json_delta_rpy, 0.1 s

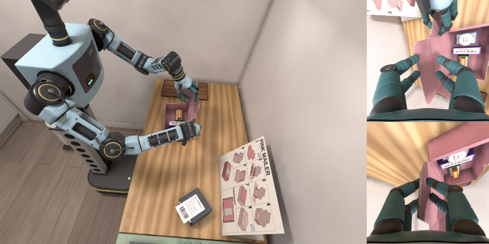R 604 -53 161, 17 63 -76, -94 33 7, 0, tips 18 -10 130, 19 3 129, -19 9 130, -19 -4 130. L 578 26 310, 49 -6 -87, -86 10 -50, 32, tips 18 24 131, 19 -24 131, -19 -24 131, -19 24 131. Base. Camera 536 -631 950, 1 61 -79, 100 6 6

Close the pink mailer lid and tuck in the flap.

{"left": {"position": {"x": 7.7, "y": -0.5, "z": -5.4}, "rotation": {"roll": 0.0, "pitch": 0.1, "yaw": 0.6}, "grip": 0.28}}
